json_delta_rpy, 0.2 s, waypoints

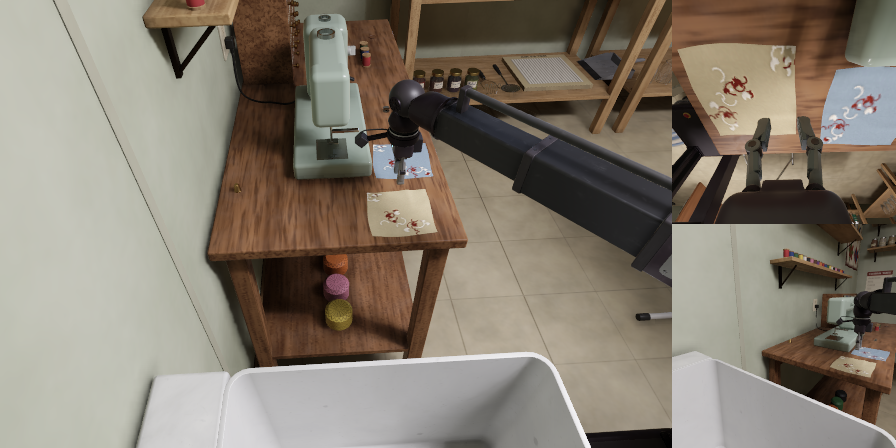R 548 -655 829, 0 0 -100, 1 -100 0, 30. Camera 725 120 1466, -2 -70 -71, -100 5 -2

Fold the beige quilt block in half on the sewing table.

{"arm": {"position": {"x": -0.1, "y": 0.0, "z": -27.9}}}
